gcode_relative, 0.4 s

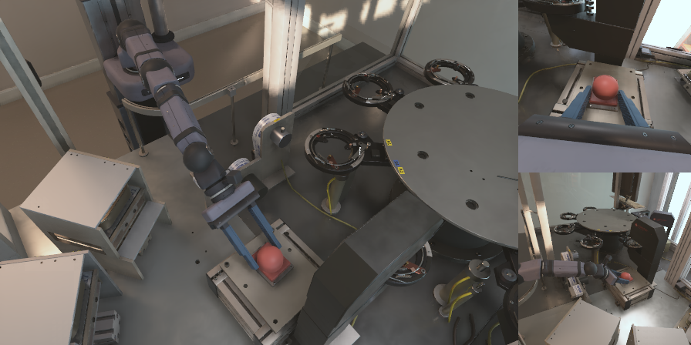R 871 -94 118, 81 8 -58, 10 -100 0, 64. Camera 1142 -341 869, -49 40 -77, 62 79 2

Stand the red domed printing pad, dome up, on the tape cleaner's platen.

G91 G1 X-17.2 Y2.1 Z27.2 A0.1 B0.0 C3.9 S53.8
